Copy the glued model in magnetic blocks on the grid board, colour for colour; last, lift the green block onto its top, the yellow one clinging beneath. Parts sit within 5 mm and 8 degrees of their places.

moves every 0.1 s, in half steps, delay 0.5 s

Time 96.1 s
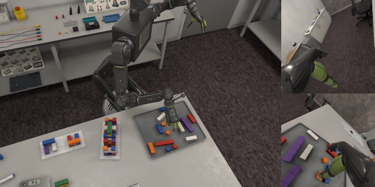C554 R576842440500600500535500406087t515496624i524598625m506598625r490540566l478539559e489811463 L618773605500600500409500541096t515512623i521394624m504394625r487393622l472396602e573769673

hold
hold
hold
hold
hold
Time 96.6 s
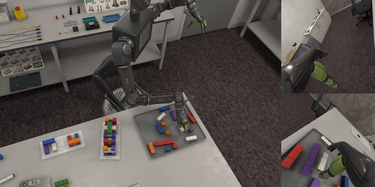C554 R592851443500600500539500408087t515496624i524598625m506598625r490540566l478539559e505811468 L618773605500600500409500541096t515512623i521394624m504394625r487393622l472396602e573769673

R496498498
hold
R496498498
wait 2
R497518499499498498500
R497538499
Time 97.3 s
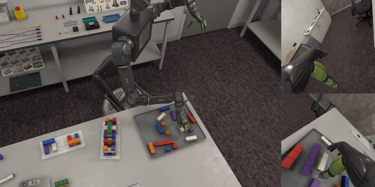C554 R592851442501600500539500408087t515496624i524598625m506598625r490540566l478539559e505811468 L618773605500600500409500541096t515512623i521394624m504394625r487393622l472396602e573769673

R497540499
R497530499
R498516501
R498504501
hold
hold
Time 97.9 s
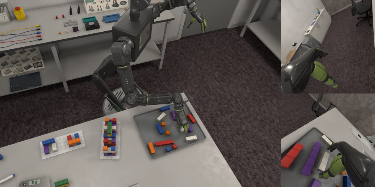C554 R592855442501600499540499408087t515496624i524598625m506598625r490540566l478539559e504812468 L618773605500600500409500541096t515512623i521394624m504394625r487393622l472396602e573769673

hold
Rt500505500i500494500m500495500
hold
Rt500504500i500494500m500495500
Rt500504500i500494500m500495500
Rt500504500i500494500m500495500
Rt500499500i500499500m500495500
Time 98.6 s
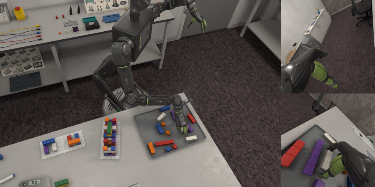C554 R592860442501600500540499408087t515496624i524598625m506598625r490540566l478539559e504813470 L618773605500600500409500541096t515512623i521394624m504394625r487393622l472396602e573769673

Rt501500500i500499500m500499500
Rt501513500i500493500m500496499r500500499l501500499
Rt501527499i499487500m500490499r500500497l501500498
Rt501535497i499483500m500485498l501500497
R497496499r500500497
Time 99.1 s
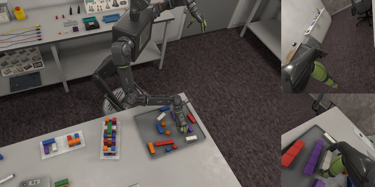C554 R592860442501600500540499408073t515502624i524589625m506590625r490540566l478539559e504813470 L618773605500600500409500541096t515512623i521394624m504394625r487393622l472396602e573769673

R497486499t502534496i499481499m499483498r500500497l500500498
R497472499m499483497r500500497l500500498
R500460500r500500497l500501498
R494454499
R476448496r500501497l500501498
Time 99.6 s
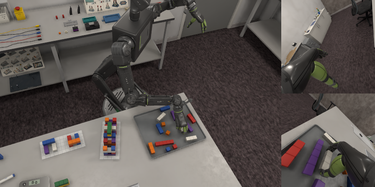C554 R592860442501600500540499408070t515504625i524588625m506588625r490540563l479540557e504813470 L618773605500600500409500541096t515512623i521394624m504394625r487393622l472396602e573769673

R452444494500504500500e465492474
R418448489500510500500
R392454484501516502500r500501499l500501498
R379456483501524502500
R378454481501530502500
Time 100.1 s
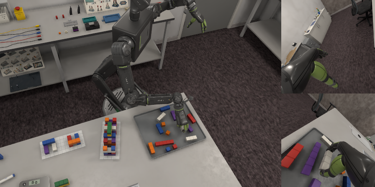C554 R591852442501600499540499408069t515504625i524588626m506588625r490540559l479540554e504812468 L618773605500600500409500541096t515512623i521394624m504394625r487393622l472396602e573769673

R378456481501532502500r499501499
R376456482501534502500e419482491
R377456484501536502500e421480494
R379456483501536502500
R387460485501532502500e425470492
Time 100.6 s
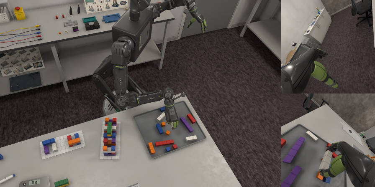C554 R569839439501600499529499404069t515504625i524588626m506588625r490542557l478542551e487811462 L618773604500600500409500542096t515512623i521394624m504394625r487393622l472396602e573769673

R397464486499530503500e416428463
R399464485499530503500e410398452
R392460482501532502500e405398472
R386458483501534502500e407418501
R380454485501534502500e409434528
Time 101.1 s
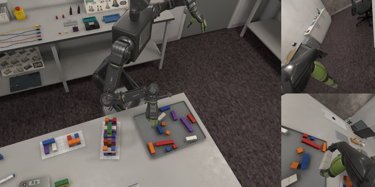C554 R537827435501600499498499400069t515504625i524588626m506588625r490542556l478542551e465806461 L618773604500600500409500542096t515512623i521394624m504394625r487393622l472396602e573769673

R377458484500536500500e412454552
R376470482500536500500e421482574
R374482482499536503500e432502589
R371492481499536503500e444510596
R369498482501536502500e453510595
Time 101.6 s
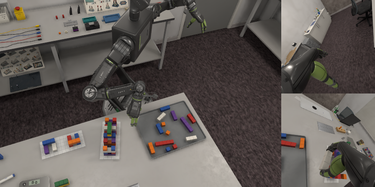C554 R509817431501600499470499404069t515504625i524588626m506588625r490542556l478542551e441785455 L618773604500600500409500542096t515512623i521394624m504394625r487393622l472396602e573769673

R370500484501536502500e462504587
R374510482498536501500e474506580
R381532482498536501500e489520573
R389554484498536501500e508544563
R397570486499534503500e517548551
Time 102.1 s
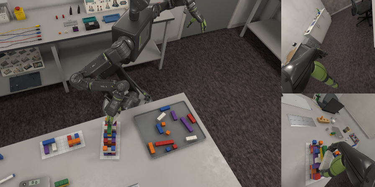C554 R479810427501600499445500417069t515504625i524588626m506588625r490542556l478542551e421781476 L617773605500600500409500541096t515512623i521394624m504394625r487393622l472396602e573769673

R400580486501532502500e512534539
R400580486498530501500e519536531
R403580487498524501500e525540525
R411576489498516501500
R425568490499510503500
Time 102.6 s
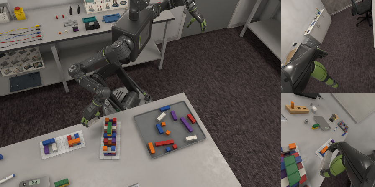C554 R443816422501600499419500441069t515504625i524588626m506588625r490542556l478542551e416786496 L617773605501600500409500541096t515512623i521394624m504394625r487393622l472396602e573769673

R451554493
R475538494
R493518497
hold
hold
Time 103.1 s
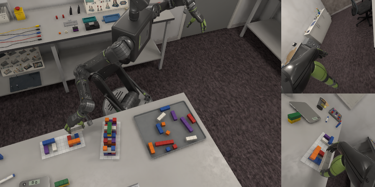C554 R416837419501600499407501462069t515504625i524588626m506588625r490542556l478542551e421795504 L617773605501600500409500541096t515512623i521394624m504394625r487393622l472396602e573769673

hold
hold
R504498500
Rt503534496i497481499m500484498r500501500
hold
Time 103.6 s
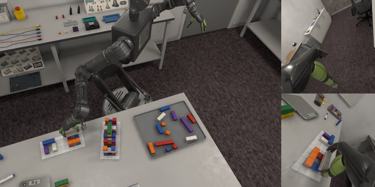C554 R409846418500600499407500464069t515504625i524588626m506588625r490542556l478542551e422797504 L617773605501600500409500542096t515512623i521394624m504394625r487393622l472396602e573769673

hold
R499502503496502498500
R499506506491502496500
R498516504
R500522500
R502526499
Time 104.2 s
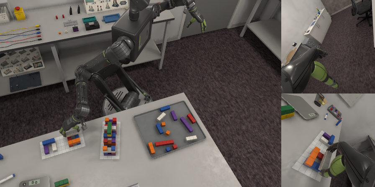C554 R409846418500600499407500464069t515504625i523588626m506588625r490543556l478542551e422797504 L617773605501600500409500541096t515512623i521394624m504394625r487393622l472396602e573769673

R503524498
R503516498
R502508499
hold
Rt501534495i499482498m501485498
